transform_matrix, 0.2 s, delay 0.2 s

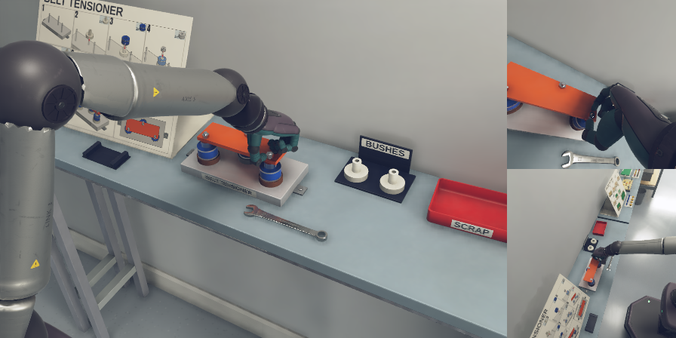R 620 -73 957, -2 1 -100, 97 -24 -2, 9, tips 18 30 106, 18 64 108, 6 43 74, -10 41 65, -22 39 58. Base. Camera -100 -523 1641, 64 43 -64, 52 -85 -6
matrix: 0.237 0.971 -0.017 0.620 0.972 -0.237 0.007 -0.073 0.003 -0.018 -1.000 0.957; gripper: 0.009; thumb: 0.018 0.030 0.106; index: 0.018 0.064 0.108; middle: 0.006 0.043 0.074; ring: -0.010 0.041 0.065; little: -0.022 0.039 0.058
base: 0.000 0.000 0.000

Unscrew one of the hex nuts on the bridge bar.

matrix: 0.890 0.455 -0.001 0.620 0.455 -0.890 0.003 -0.073 0.000 -0.003 -1.000 0.961; index: 0.018 0.065 0.107; middle: 0.006 0.044 0.074; ring: -0.010 0.041 0.066; little: -0.022 0.039 0.059
